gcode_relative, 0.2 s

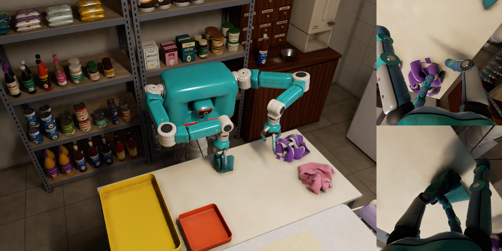R 388 5 93, 1 -10 -100, -9 99 -10, 1, tips 0 -5 124, 85 0 118, 0 9 124, -76 0 122. L 406 285 150, 0 0 -100, -26 -97 0, 34, tips 0 24 123, 97 0 108, 0 -23 123, -95 0 110. Base. Camera 1488 -460 1307, -74 20 -64, 28 96 -2

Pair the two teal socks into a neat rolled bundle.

T1 G91 G1 X-0.4 Y12.5 Z-0.6 A-2.6 B-0.2 C0.0 S0.0
T2 G91 G1 X1.9 Y18.2 Z6.8 A0.0 B0.0 C0.0 S34.0
